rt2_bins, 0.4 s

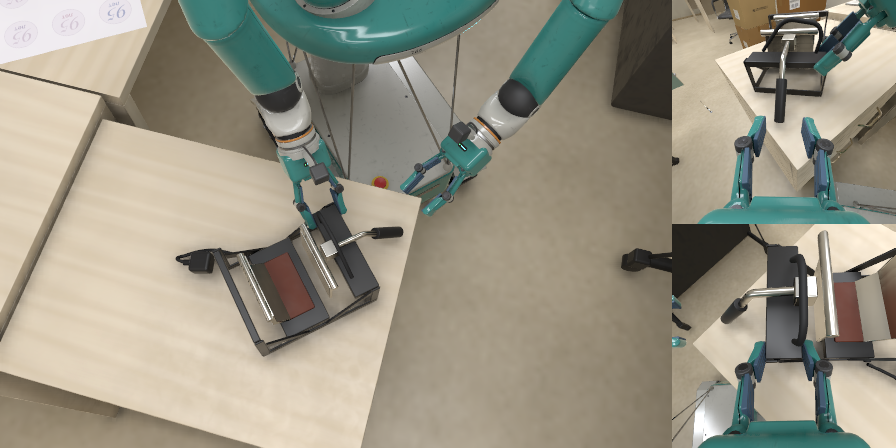R 407 -358 82, 62 -2 -78, -3 -100 0, 45. L 461 -201 74, 17 -89 -41, -98 -13 -13, 46. Camera 759 -539 1079, -30 18 -94, 50 87 0

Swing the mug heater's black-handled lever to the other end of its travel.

0 128 128 128 128 128 128 162 137 112 123 128 128 121 133
